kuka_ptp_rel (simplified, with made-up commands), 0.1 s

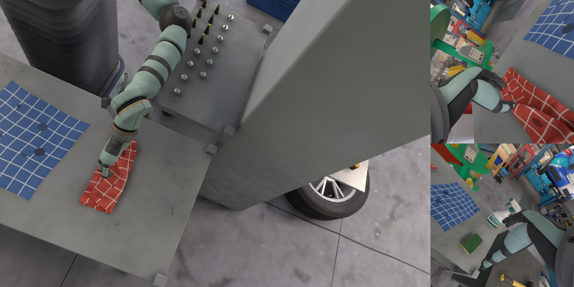R joints 141 45 -91 110 -110 93 -114, 406 23 1199, 0 0 -100, 100 0 0, 81, tips 13 -10 103, 18 89 104, 3 90 105. L joints 40 76 -27 76 92 -64 16, 570 519 951, 2 9 -100, -100 8 -1, 35, tips 13 -16 105, 18 -63 105, 4 -64 105. Torso joints 251. Camera 775 655 1765, -43 12 -90, -33 90 27

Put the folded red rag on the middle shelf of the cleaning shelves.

L: PTP_REL {A1 3.06, A2 -3.14, A3 -1.28, A4 -4.33, A5 -2.65, A6 -0.01, A7 -1.20}
L: GRIP(36.9)
L: SET_index({index_x 0.0, index_y 0.9, index_z 0.0})
